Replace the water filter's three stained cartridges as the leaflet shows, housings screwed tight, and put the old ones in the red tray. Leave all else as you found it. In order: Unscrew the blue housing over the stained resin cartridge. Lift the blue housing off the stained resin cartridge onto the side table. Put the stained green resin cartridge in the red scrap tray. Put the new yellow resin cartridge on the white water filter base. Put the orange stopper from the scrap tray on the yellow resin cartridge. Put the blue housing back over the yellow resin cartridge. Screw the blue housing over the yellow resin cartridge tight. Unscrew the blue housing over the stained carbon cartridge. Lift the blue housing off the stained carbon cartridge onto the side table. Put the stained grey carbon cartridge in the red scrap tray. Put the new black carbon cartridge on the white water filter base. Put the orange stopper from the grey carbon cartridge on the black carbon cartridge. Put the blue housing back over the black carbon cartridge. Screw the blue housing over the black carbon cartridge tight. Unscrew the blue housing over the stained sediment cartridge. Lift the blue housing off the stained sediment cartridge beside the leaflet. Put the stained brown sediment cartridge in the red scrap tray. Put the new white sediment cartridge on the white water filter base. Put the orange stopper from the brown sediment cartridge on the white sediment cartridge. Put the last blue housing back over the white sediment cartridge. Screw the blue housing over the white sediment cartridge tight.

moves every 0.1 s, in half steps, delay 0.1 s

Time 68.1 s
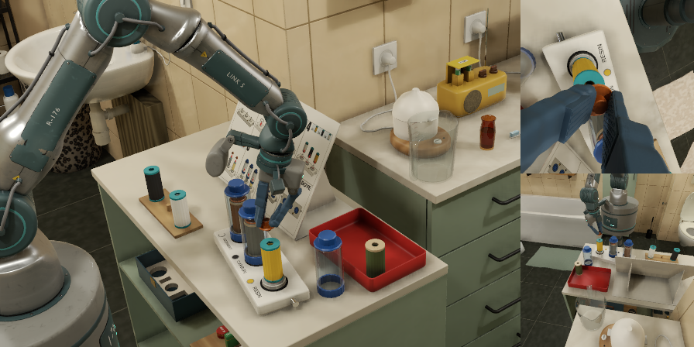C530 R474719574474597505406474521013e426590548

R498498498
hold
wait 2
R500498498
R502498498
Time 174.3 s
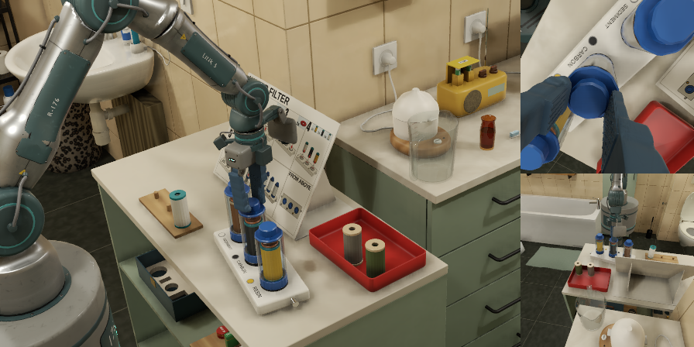C530 R472722600499600500580500560037e417589562

R503500482500628500500
R499500482498628499500
R493500482498628500500
R492500484500616500500
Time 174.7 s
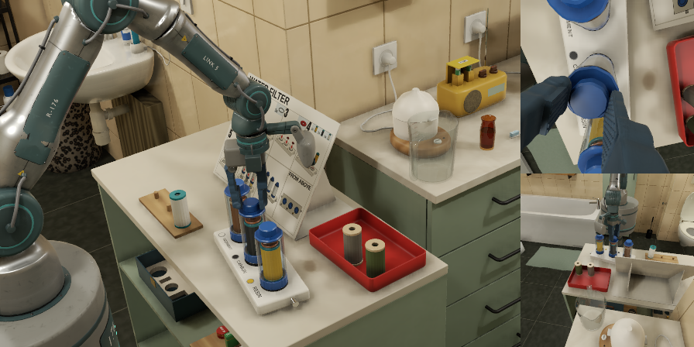C530 R473722596500600500597500476036e417588560

R489500488500596500500
R490500493500564500500
R493500497500532500500
hold
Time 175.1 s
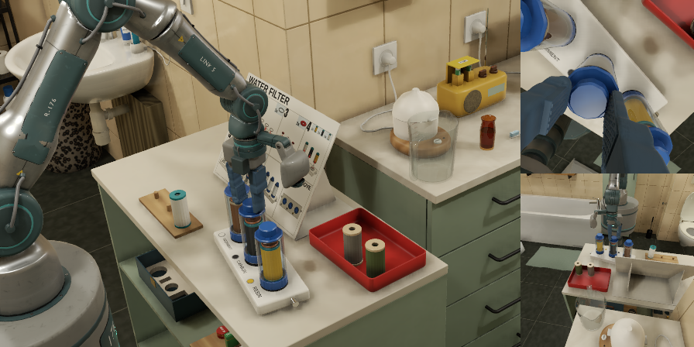C530 R471722594500600500575500434036e416587559

hold
R497500503500500500514
R497500503500500500511
hold
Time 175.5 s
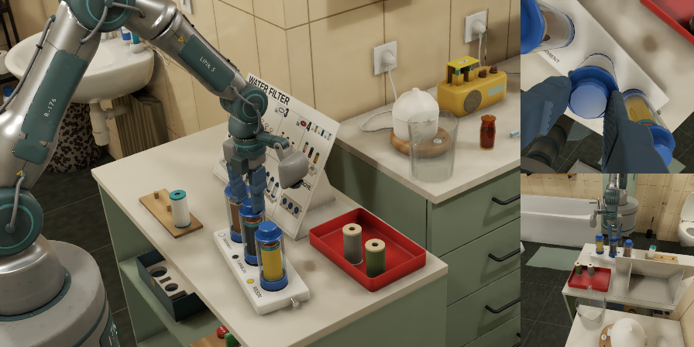C530 R471722594500600500575500434042e417587559

hold
R497498503500496500500
R502498506500464500500
R509498511500428500500
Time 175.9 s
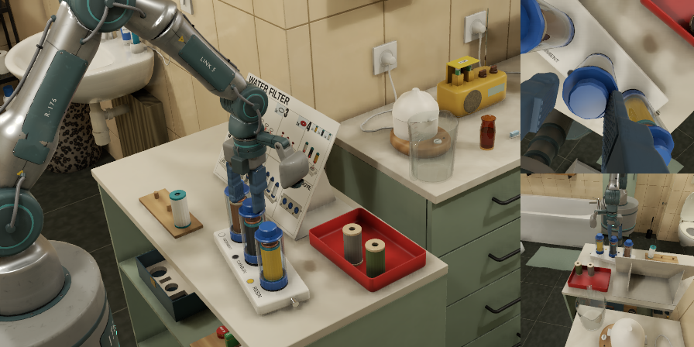C530 R472722595500600500581500441048e417588560

R509498519500398500500
R505498518500382500500
R498496521500376500500
R493496520502376500500
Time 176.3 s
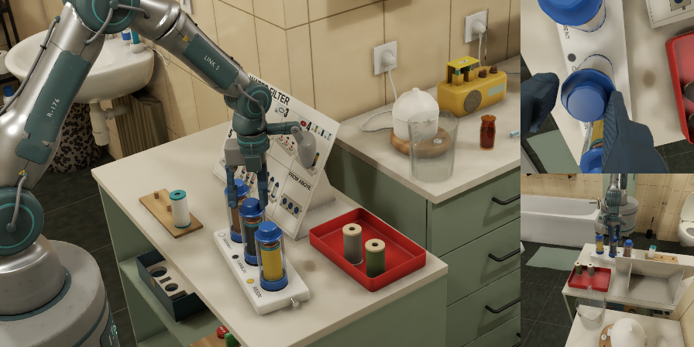C530 R473722599500600500599500516048e418589562

R489496520502376500500
R485496516502374501500
R481496514500374500500
R478498509500376500500
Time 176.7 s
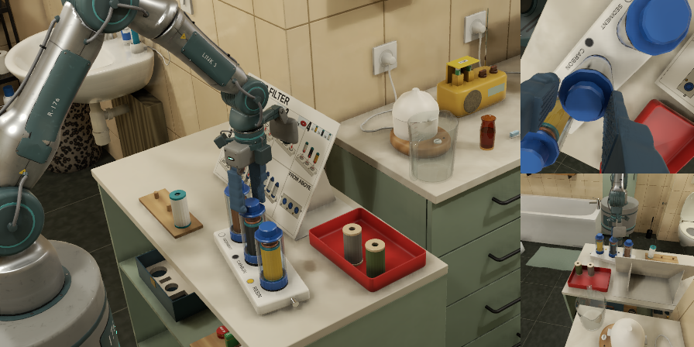C530 R471722603500600500550500586048e416589564

R477498504500376500500
R477498499501376502500
R475498492500376502500
R478498485500376500500
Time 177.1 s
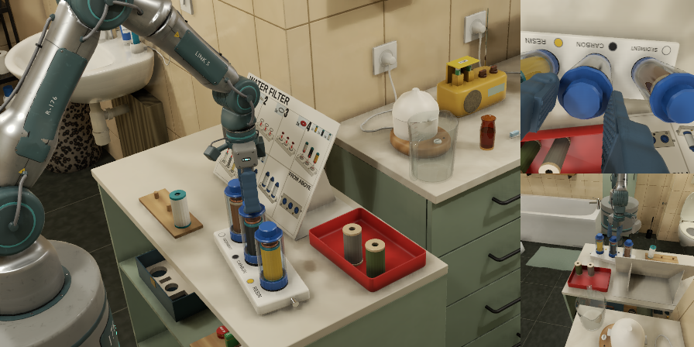C530 R467722604500600499476501597048e415588564

R479498482500374500500
R484496480500378500500
R492496480500398503500
R498496482501422502460
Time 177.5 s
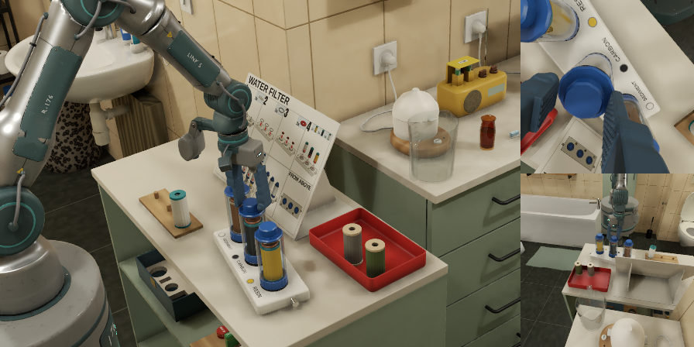C530 R463722600500600500407500537048e412586562

R500498489500456500460
R499498496500484500460
hold
R498498498500500500463
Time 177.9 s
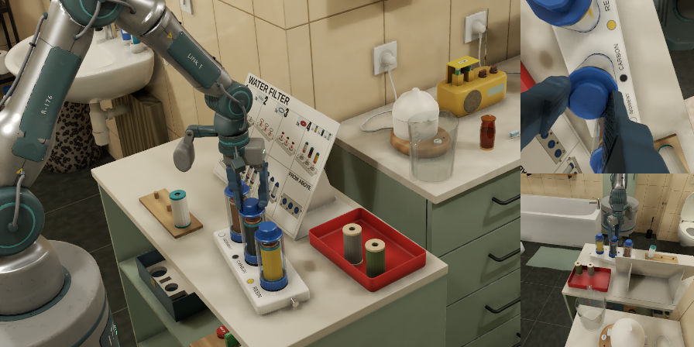C530 R464722599500600500402500519037e413586562

hold
R498498498500506500500
R499498504500538500500
R502498510500574500500
R506498513500602500500
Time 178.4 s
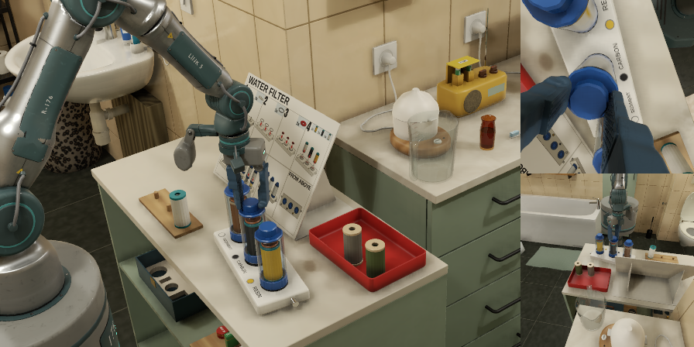C530 R464722600500600500406500535036e413586562

R509498514500618500500
R513498511499624498500
R515498508500626497500
R515498501499626497500
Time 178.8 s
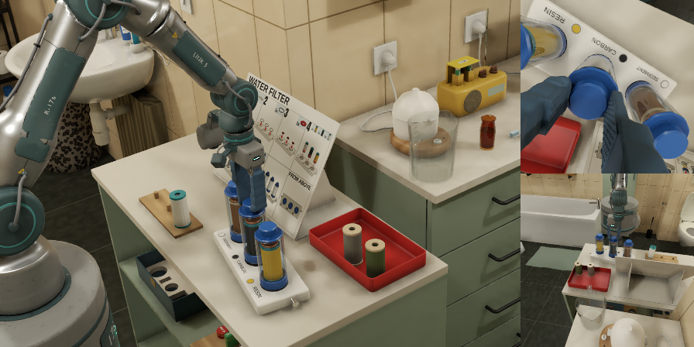C530 R467722602499600500462500592037e415588563

R515498498501626498500
R514500495500626500500
R513500492500626500500
R510500487500626500500
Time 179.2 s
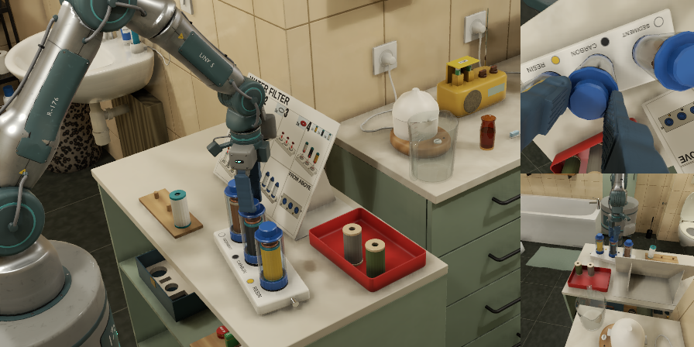C530 R470722602499600500547500588036e417589563

R507500485500626500500
R502500483500626500500
R501500482500626500500
R498500480500626500500
